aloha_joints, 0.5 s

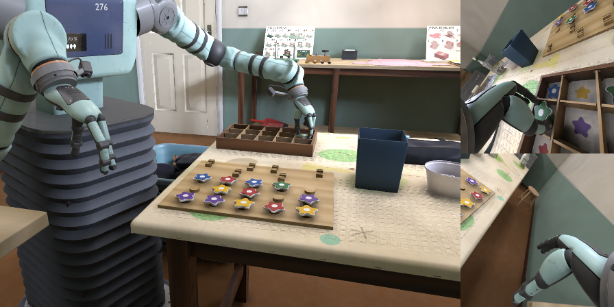R joints 23 16 -7 140 68 -148 82, 419 -196 171, 0 0 -100, 100 0 0, 81, tips 13 -10 103, 18 89 104, 3 89 105. L joints -9 64 11 91 100 -57 -17, 397 532 44, -1 -1 -100, -96 29 1, 22, tips 12 -16 104, 13 -63 105, 5 -38 53. Torso joints 196. Base. Camera 936 -476 364, -61 73 -32, 77 64 0
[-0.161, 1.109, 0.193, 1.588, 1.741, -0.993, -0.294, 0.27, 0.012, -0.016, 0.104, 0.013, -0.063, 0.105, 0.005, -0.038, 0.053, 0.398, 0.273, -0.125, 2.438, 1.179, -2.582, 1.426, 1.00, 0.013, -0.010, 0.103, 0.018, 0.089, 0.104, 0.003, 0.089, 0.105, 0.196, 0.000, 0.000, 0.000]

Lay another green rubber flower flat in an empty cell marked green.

[-0.146, 1.120, 0.188, 1.556, 1.802, -1.030, -0.303, 0.09, 0.013, -0.024, 0.103, 0.014, -0.055, 0.104, 0.005, -0.038, 0.053, 0.397, 0.273, -0.125, 2.439, 1.180, -2.582, 1.426, 1.00, 0.013, -0.010, 0.103, 0.018, 0.089, 0.104, 0.003, 0.089, 0.105, 0.196, 0.000, 0.000, 0.000]
